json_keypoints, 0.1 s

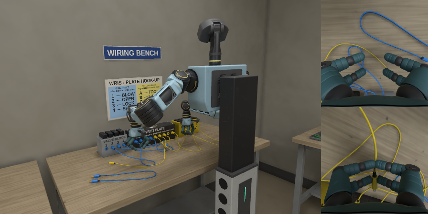R 341 -65 74, -10 -4 -99, -42 91 0, 0, tips 19 -4 109, 19 7 109, -19 12 107, -19 -12 107. L 245 388 114, -8 0 -100, 3 100 0, 34, tips 19 25 110, 19 -25 110, -19 -25 109, -19 25 109. Base. Camera -771 914 574, 82 -55 -19, -56 -83 -3
{"right": {"points": [352.9, -60.0, 193.6, 345.3, -74.4, 74.3, 336.9, -56.2, 74.3], "thumb": [18.6, -4.5, 109.3], "index": [18.6, 7.2, 109.5], "middle": [-18.6, 11.5, 107.3], "ring": [-18.6, -11.6, 107.1]}, "left": {"points": [254.7, 388.4, 233.9, 245.9, 415.6, 114.2, 244.3, 361.2, 114.3], "thumb": [18.6, 25.2, 109.5], "index": [18.6, -25.4, 109.8], "middle": [-18.6, -25.2, 109.5], "ring": [-18.6, 25.2, 109.4]}, "base": [0.0, 0.0, 0.000]}

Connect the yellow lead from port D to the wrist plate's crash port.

{"right": {"points": [415.5, -28.1, 186.1, 404.4, -40.0, 66.8, 402.2, -20.1, 66.7], "thumb": [18.6, 4.5, 101.6], "index": [18.6, -6.6, 98.1], "middle": [-18.6, 1.4, 100.1], "ring": [-18.6, -1.2, 100.1]}, "left": {"points": [255.0, 388.7, 233.6, 246.2, 416.0, 113.9, 244.6, 361.2, 114.1], "thumb": [18.6, 26.1, 109.8], "index": [18.6, -25.9, 109.8], "middle": [-18.6, -26.4, 109.9], "ring": [-18.6, 26.3, 109.7]}, "base": [0.2, 0.0, 0.000]}
